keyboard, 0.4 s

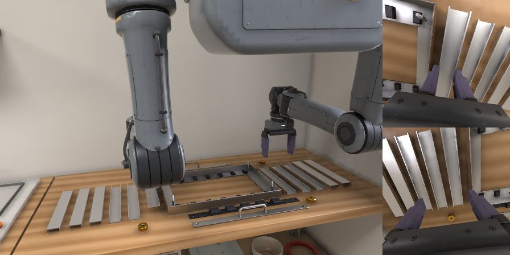R 313 363 976, 0 100 0, -97 0 -24, 94. L -146 409 826, 1 100 0, -97 0 -24, 33. Base. Camera 458, -1 26 97, 100 3 0

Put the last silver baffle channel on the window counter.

R> d1 r2 w3 L> a2 f13 x9
